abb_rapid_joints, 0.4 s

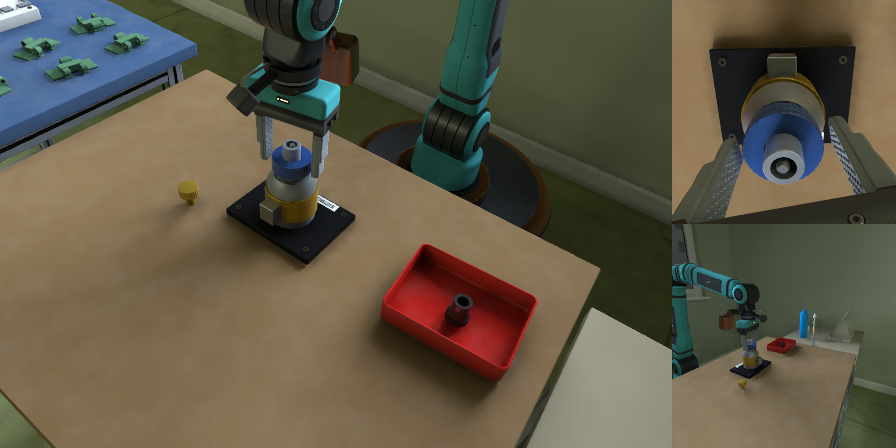R joints 0 5 99 0 76 168, 700 -1 116, 0 0 -100, 21 -98 0, 68. Camera 1126 356 563, -59 -38 -72, -60 80 7
MoveAbsJ [0.0,4.7,99.1,0.0,76.3,167.8], vmax, fine, tool0;
g_MoveTo 68.3;

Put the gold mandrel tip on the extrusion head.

MoveAbsJ [0.5,4.0,94.9,-0.5,79.7,146.5], vmax, fine, tool0;
